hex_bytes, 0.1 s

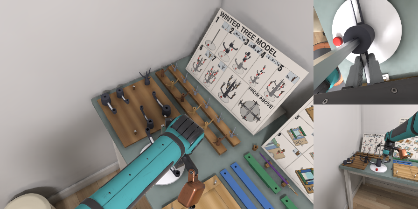R 39 855 374, -15 99 7, 87 10 48, 13. Base. Camera 925, 0 81 58, 100 0 0

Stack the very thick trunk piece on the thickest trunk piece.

80080080080A8057FAC1B800800800
